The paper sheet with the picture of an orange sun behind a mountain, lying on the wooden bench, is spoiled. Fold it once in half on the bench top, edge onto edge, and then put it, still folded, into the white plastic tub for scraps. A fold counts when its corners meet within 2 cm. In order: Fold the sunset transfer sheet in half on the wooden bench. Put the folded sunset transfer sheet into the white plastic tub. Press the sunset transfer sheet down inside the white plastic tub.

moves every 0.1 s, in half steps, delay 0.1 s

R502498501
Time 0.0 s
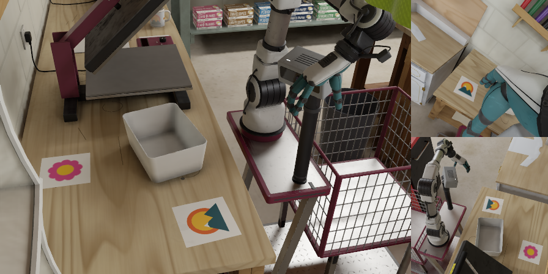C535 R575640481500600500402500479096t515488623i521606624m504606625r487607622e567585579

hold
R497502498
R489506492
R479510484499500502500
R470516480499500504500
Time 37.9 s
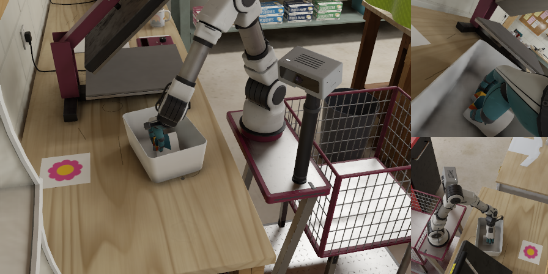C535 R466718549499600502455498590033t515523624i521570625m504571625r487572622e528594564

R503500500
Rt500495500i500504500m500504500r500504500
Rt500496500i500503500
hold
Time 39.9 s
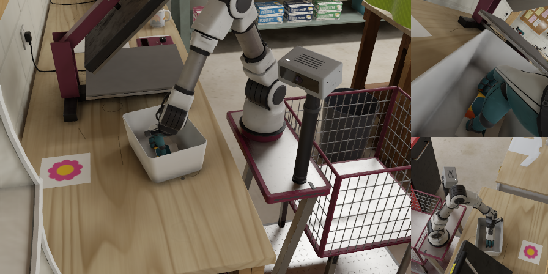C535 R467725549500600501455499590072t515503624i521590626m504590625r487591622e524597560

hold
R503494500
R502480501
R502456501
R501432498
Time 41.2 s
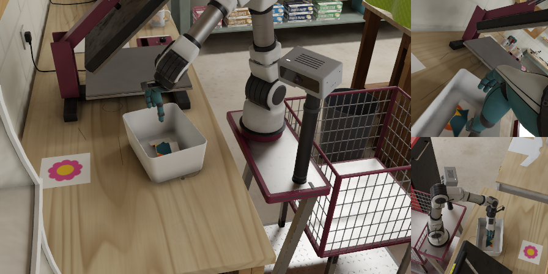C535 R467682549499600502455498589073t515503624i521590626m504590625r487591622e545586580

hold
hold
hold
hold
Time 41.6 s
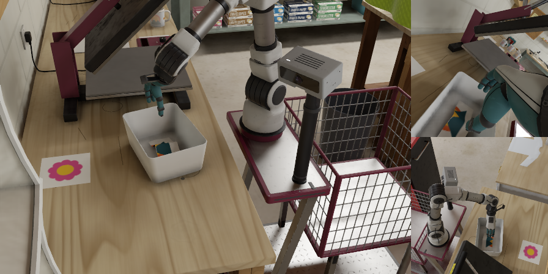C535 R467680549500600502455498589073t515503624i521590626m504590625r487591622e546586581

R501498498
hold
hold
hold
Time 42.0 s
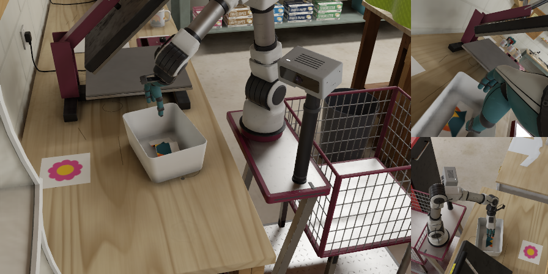C535 R467680549500600502455498589073t515503624i521590626m504590625r487591622e545586581

hold
hold
hold
hold
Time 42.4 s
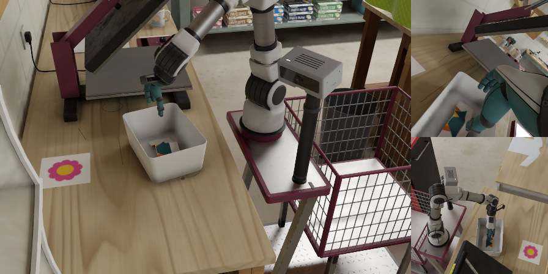C535 R467680549500600502455498589073t515503624i521590626m504590625r487591622e545586581

done
